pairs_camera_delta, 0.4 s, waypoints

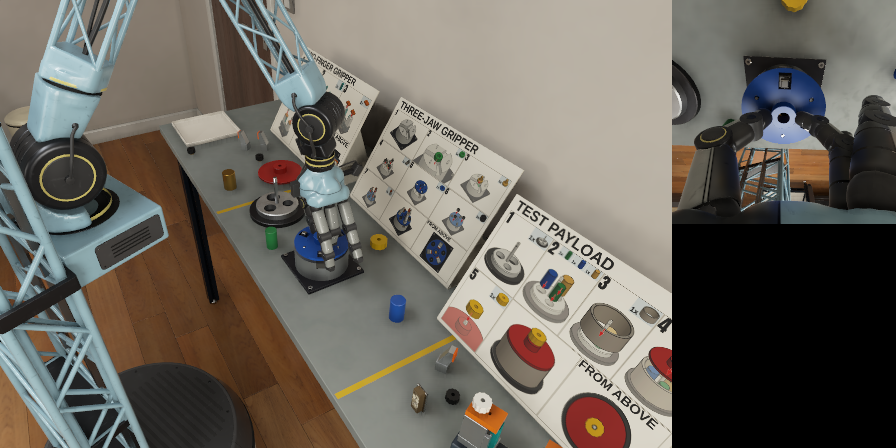R -33 20 1104, 0 79 61, 49 53 -69, 29, tips 0 -28 175, 30 108 170, 0 24 177, -30 95 177. Camera 784, 0 -79 -61

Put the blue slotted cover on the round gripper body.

position x=+0 y=+5 z=+4 rotation rx=+0.5 ry=-0.7 rz=+0.0 grip=-15 thumb thumb_x=+0 thumb_y=+16 thumb_z=-5 index index_x=+0 index_y=+0 index_z=-1 middle middle_x=+0 middle_y=-24 middle_z=-10 ring ring_x=+0 ring_y=+0 ring_z=+0
